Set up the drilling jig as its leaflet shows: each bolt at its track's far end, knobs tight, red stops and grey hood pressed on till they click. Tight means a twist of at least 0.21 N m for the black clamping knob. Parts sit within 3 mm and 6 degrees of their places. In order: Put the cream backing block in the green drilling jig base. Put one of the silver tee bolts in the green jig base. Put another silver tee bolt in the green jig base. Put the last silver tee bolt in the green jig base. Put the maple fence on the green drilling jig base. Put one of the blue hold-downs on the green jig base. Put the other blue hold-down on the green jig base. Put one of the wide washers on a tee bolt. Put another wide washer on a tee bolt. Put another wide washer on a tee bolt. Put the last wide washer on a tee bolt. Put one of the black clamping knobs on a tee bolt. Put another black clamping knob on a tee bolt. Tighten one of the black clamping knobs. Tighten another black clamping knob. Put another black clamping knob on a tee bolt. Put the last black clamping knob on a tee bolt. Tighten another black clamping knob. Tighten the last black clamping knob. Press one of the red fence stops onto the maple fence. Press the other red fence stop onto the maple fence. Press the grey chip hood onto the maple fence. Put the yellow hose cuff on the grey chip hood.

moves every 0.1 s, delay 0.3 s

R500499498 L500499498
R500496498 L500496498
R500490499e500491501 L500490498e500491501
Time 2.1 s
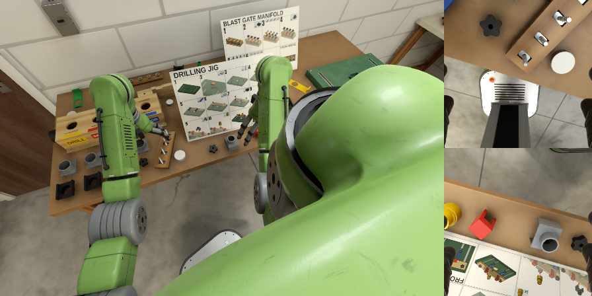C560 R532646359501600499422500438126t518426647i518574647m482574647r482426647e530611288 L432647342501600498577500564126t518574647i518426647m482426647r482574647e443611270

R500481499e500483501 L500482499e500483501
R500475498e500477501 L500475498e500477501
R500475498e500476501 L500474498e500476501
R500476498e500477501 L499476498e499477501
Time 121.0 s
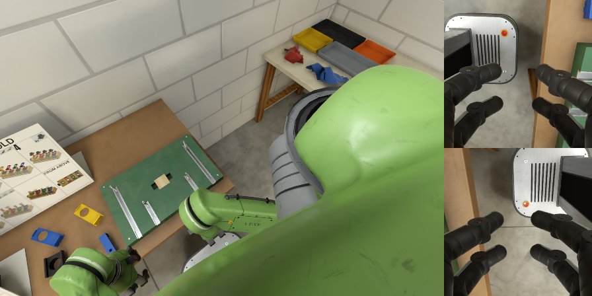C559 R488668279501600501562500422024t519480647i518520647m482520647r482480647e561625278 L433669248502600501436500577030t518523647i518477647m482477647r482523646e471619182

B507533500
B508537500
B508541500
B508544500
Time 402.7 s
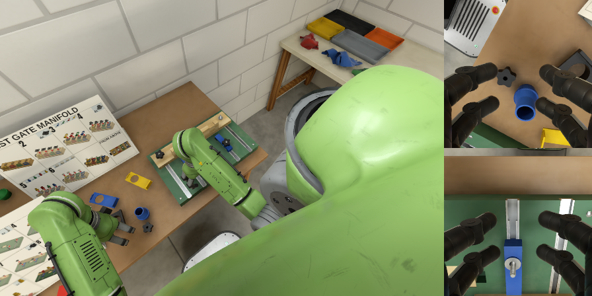C560 R477676323501600499425500434037t518473646i518527646m482526647r482474646e532631275 L414670273509600499405509530037t518527646i518473647m482473647r482526647e454624214

B500569501
B500569501
B500568501
B501568501
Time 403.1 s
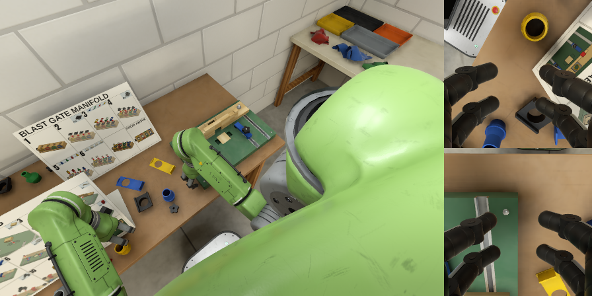C559 R477676323501600499425500434037t518473646i518527646m482526647r482474646e533631275 L414670273509600499405509530037t518527646i518473647m482473647r482526647e454624214

B501566501
B501564501
B501561501
B500559501
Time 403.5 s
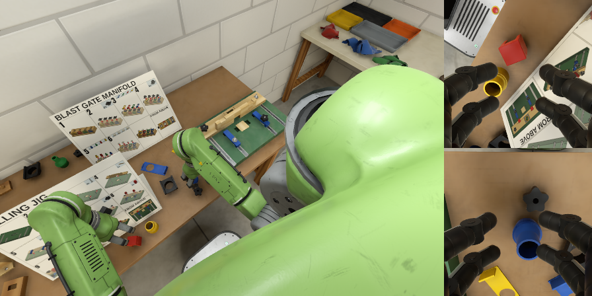C559 R477676323501600499425500434037t518473646i518527646m482526647r482474646e532631275 L414670273509600499405509530037t518527646i518473647m482473647r482526647e454624214

B500556500
B500553500
B501550501
B500546501
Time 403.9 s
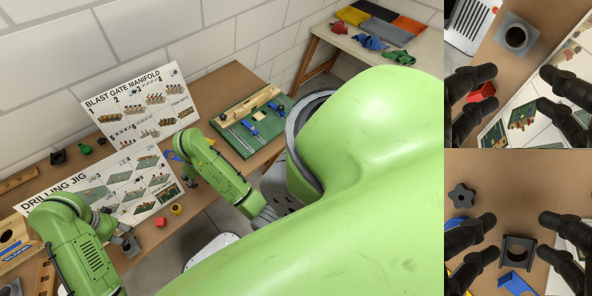C559 R477676323501600499425500434037t518473646i518527646m482526647r482474646e533631275 L414670273510600499405509530037t518527646i518473647m482473647r482526647e455624214

B500542500
B500537500
B501532501
B501528501
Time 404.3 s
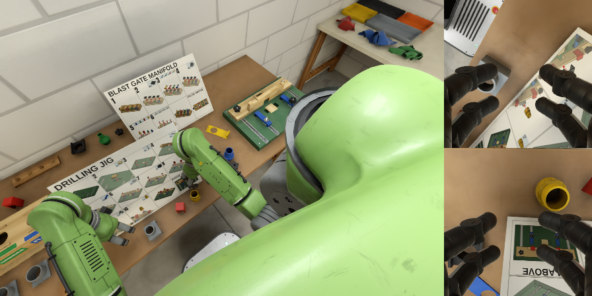C559 R477676323501600499425500434037t518473646i518527646m482526647r482474646e531631274 L414670273510600499405509530037t518527646i518473647m482473647r482526647e453624213

B500524500
B500519500
B500513500
B500508500
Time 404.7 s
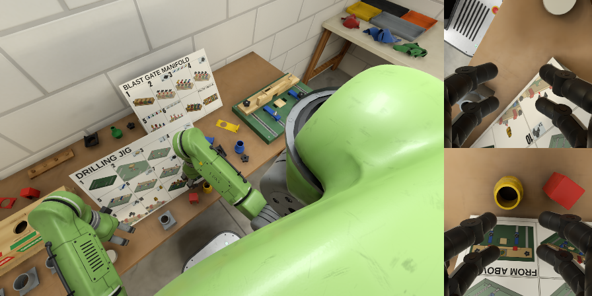C559 R477676323501600499425500434037t518473646i518527646m482526647r482474646e532631275 L414670273509600499405509530037t518527646i518473647m482473647r482526647e453624214

hold
hold
R503499498 L500499501
R505495487 L488500505499500501500
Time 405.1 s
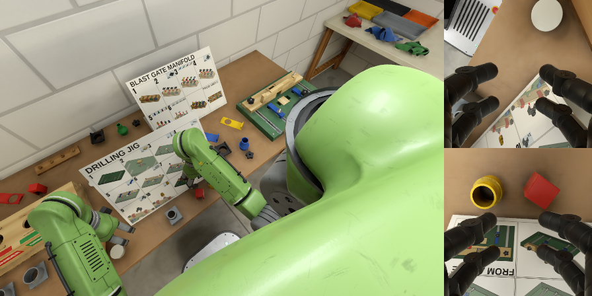C559 R477676323501600499425500434037t518473646i518527646m482526647r482474646e533631276 L415670273510600499405509530037t518527646i518473647m482473647r482526647e455624215

R509492473 L473502510498500501500
R513491459 L458505514497500501500
R515491450 L449505515497500500500
R518490445 L443502511
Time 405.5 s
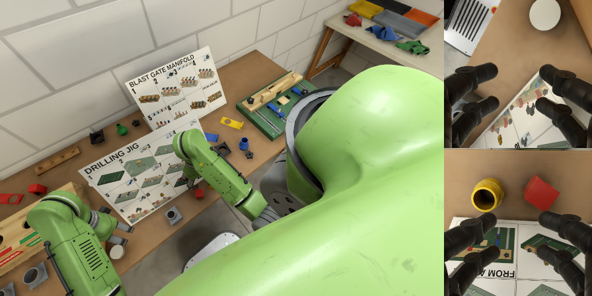C560 R478675319501600499425500434037t518473646i518527646m482526647r482474646e536630272 L410670274509600498405509530037t518527646i518473647m482473647r482526647e450623218

R520489443 L440498506500500499500
R521490442 L441495500501500498500
R521490443 L443493495501499497500
R519490446 L451493494502499497500
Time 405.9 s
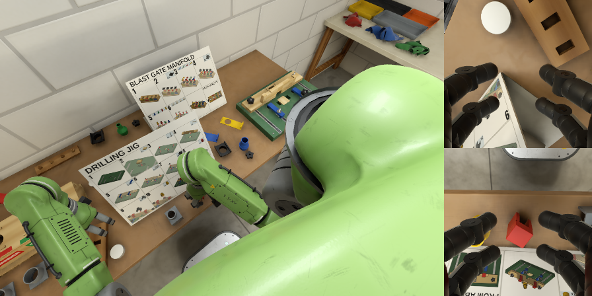C559 R485670299501600500425500434037t518473646i518527646m482526647r482474646e554627268 L389672280510599494405512529037t518527646i518473647m482473647r482526647e436621232

R517489449 L460494495502500498500
R515491457 L473495496501500499500
R513494466 L483496497501500500500
R510496476 L493497498501500500500
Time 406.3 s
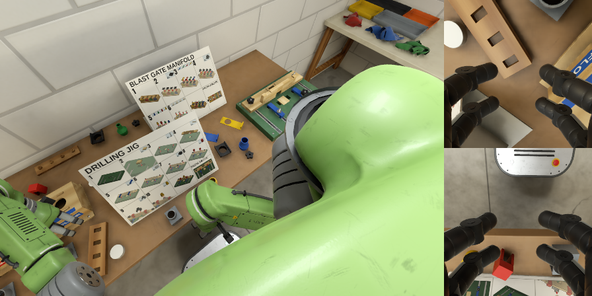C559 R492666278500600500425500434037t518473646i518527646m482526647r482474646e565625276 L368670278516599495406516529037t518527646i518473647m482473647r482526647e422616238

R507497485 L499498499
R504498493499499500500
hold
R501500498
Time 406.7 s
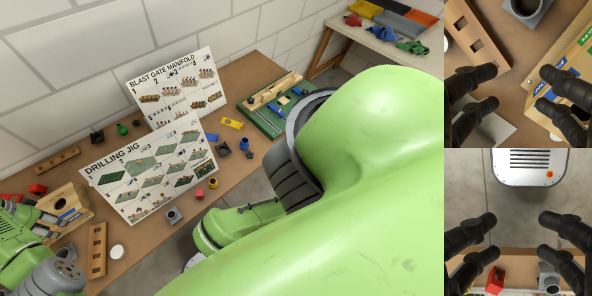C560 R498663263500600500425500434037t518473646i518527646m482526647r482474646e565625292 L360669277518598496406518529037t518527646i518473647m482473647r482526647e416613239

hold
hold
hold
hold
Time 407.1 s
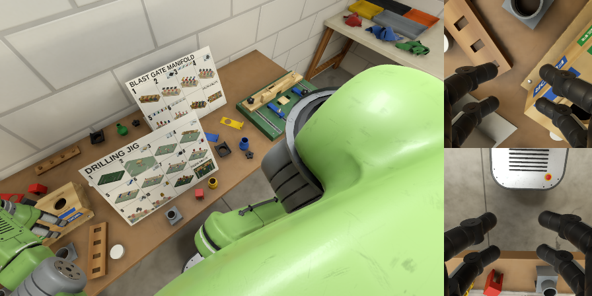C559 R498663262500600499425500434037t518473646i518527646m482526647r482474646e564625292 L360669277517598497406518529037t518527646i518473647m482473647r482526647e416614239

B502501500
B509501500
R500500500 B519500500
B529499500
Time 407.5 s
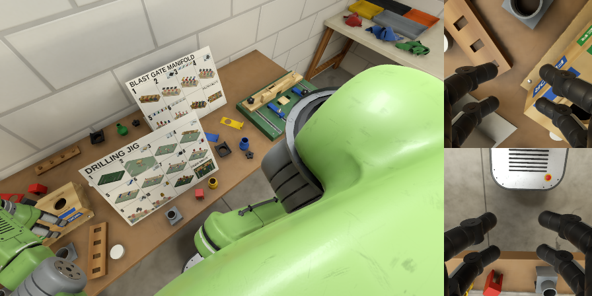C560 R499663262500600499425500434037t518473646i518527646m482526647r482474646e564625292 L360669277517598497406518529037t518527646i518473647m482473647r482526647e416614239

B537500500
B544500500
B551500500
B555499500
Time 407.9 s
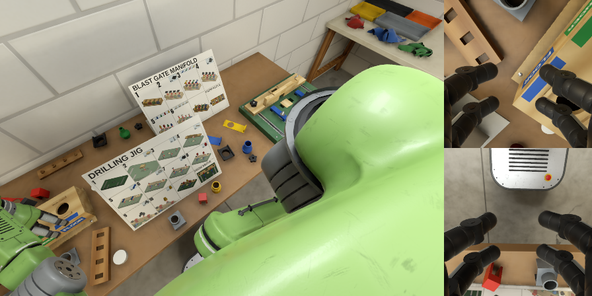C559 R498663263500600500425500434037t518473646i518527646m482526647r482474646e564625293 L359668278517599497406517529037t518527646i518473647m482473647r482526647e416614240

B556499500
B556500501
B554500501
B551500500
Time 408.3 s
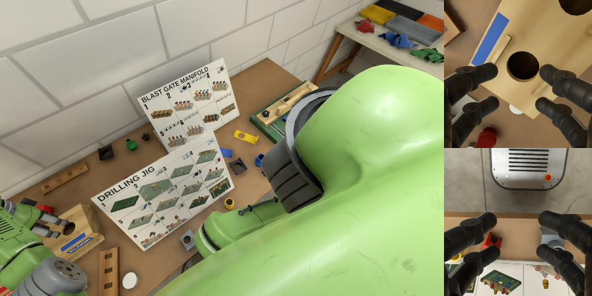C560 R498663262500600499425500434037t518473646i518527646m482526647r482474646e566625290 L360669277517598497406518529037t518527646i518473647m482473647r482526647e418614237

B545499500
B539500500
B530500500
B521500500
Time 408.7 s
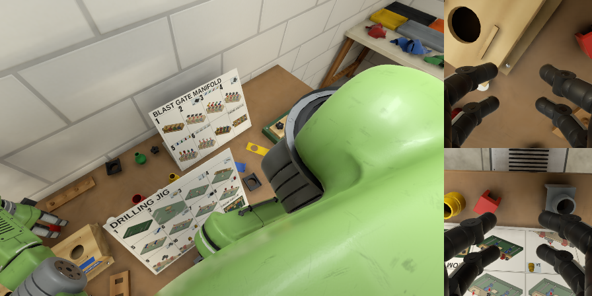C560 R499663262501600499425500434037t518473646i518527646m482526647r482474646e565625291 L361669277517598496406518529037t518527646i518473647m482473647r482526647e417614238

B511499500
hold
hold
hold
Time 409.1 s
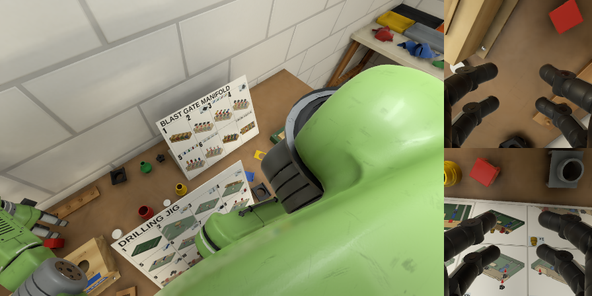C560 R499663261501600499425500434037t518473646i518527646m482526647r482474646e566625291 L361669276517598496406518529037t518527646i518473647m482473647r482526647e418614237

hold
hold
hold
hold
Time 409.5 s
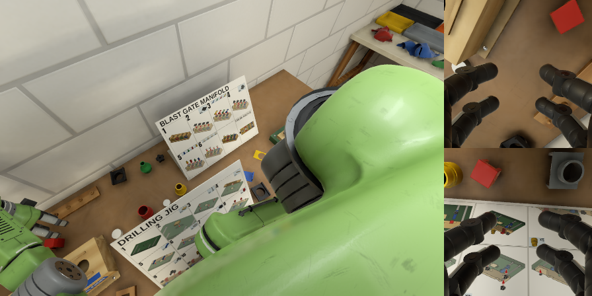C559 R498663263500600499425500434037t518473646i518527646m482526647r482474646e564625293 L360668278517598497406517529037t518527646i518473647m482473647r482526647e415614240

hold
hold
L504485507501502498500
L507474518501505495500
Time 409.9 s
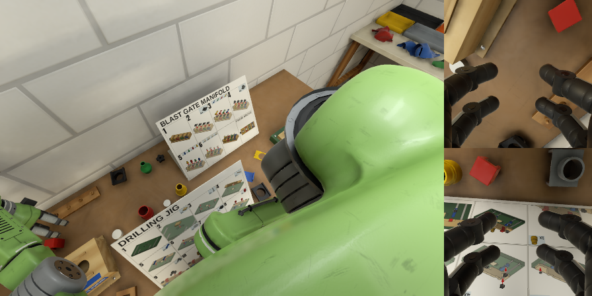C560 R499663262501600499425500434037t518473646i518527646m482526647r482474646e565625292 L360669277517598496406518529037t518527646i518473647m482473647r482526647e416614239

L510466527501507493500e489463517
L515465532502507492500e491458519
L522465534502507494500
L527470534501507497500
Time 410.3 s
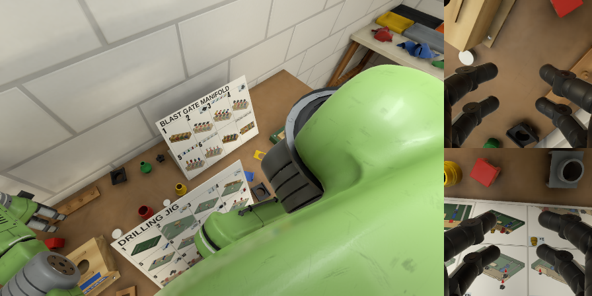C559 R498663262500600499425500434037t518473646i518527646m482526647r482474646e564625293 L362662283522598497408521534037t518527646i518473647m482473647r482526647e414609242

L533476534501506500500
L537481535501506502500
L538483535501505503500
L537484536501505503500
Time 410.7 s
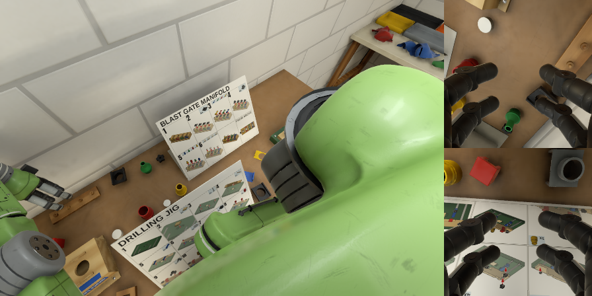C560 R499663262500600499425500434037t518473646i518527646m482526647r482474646e565625292 L373648299527596496414526544037t518527646i518473647m482473647r482526647e415594250

L537491537502504503500e516496517
L538499537502503504500
L537507536502502504500
L536514535502501503500
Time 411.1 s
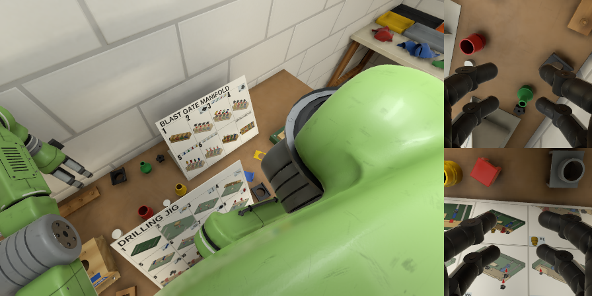C560 R498663262500600499425500434037t518473646i518527646m482526647r482474646e564625292 L388642315522597495417521551037t518527646i518473647m482473647r482526647e422592258

L535520534502500503500
L534523532502500504500
L532526531503500503500
L529529529504500502500
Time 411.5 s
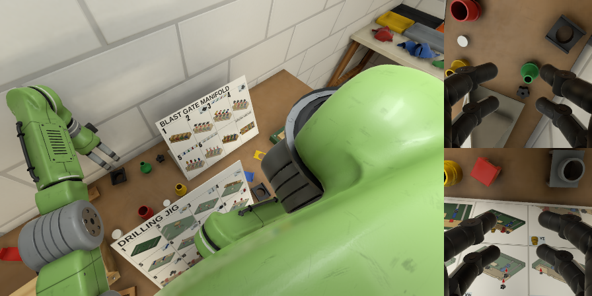C560 R498663262500600499425500434037t518473646i518527646m482526647r482474646e564625292 L402646329517598496417517553037t518527646i518473647m482473647r482526647e427596263

L526533527505499502500
L523535526505499501500
L520536524506500501500
L517536521506500501500
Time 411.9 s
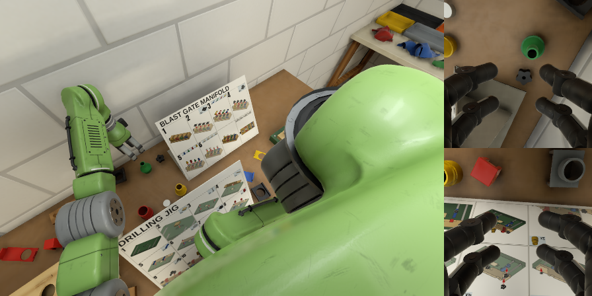C560 R498663262500600499425500434037t518473646i518527646m482526647r482474646e564625292 L415658343513599498416512553037t518527646i518473647m482473647r482526647e432603271

L513537514505499501500
L508536508505499501500
L504534503505500501500
L502530501505500501500
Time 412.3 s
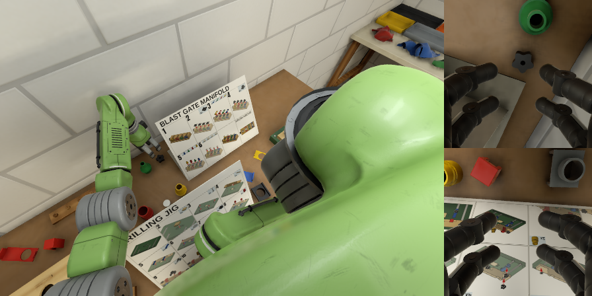C560 R498663262500600499425500434037t518473646i518527646m482526647r482474646e564625292 L423673353511599504416508554037t518527646i518473647m482473647r482526647e437609276

L500523499
L499517498
L499510499
hold
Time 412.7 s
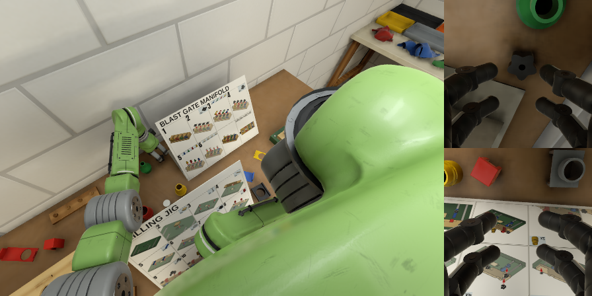C560 R498663262500600499425500434037t518473646i518527646m482526647r482474646e564625292 L425688355510599509416504554037t518527646i518473647m482473647r482526647e438613276

L500501498501500500500
L499500498
hold
hold
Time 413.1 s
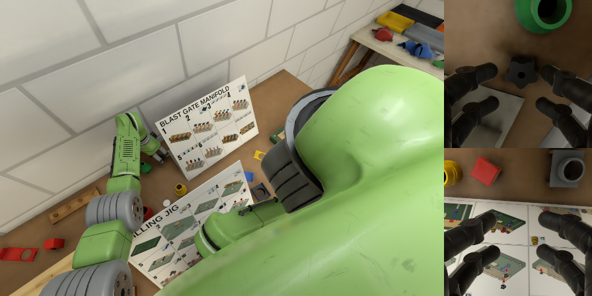C560 R498663262500600499425500434037t518473646i518527646m482526647r482474646e564625292 L425691355510599510416503554037t518527646i518473647m482473647r482526647e438614275

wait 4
L499499498
hold
hold
L500499499
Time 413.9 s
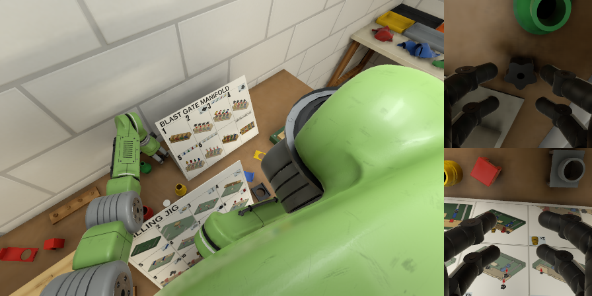C560 R498663262500600499425500434037t518473646i518527646m482526647r482474646e564625292 L425691355510599510416503554037t518527646i518473647m482473647r482526647e438614275

L500504500501500501500
L501514500502499502500
L501518500
L500514500
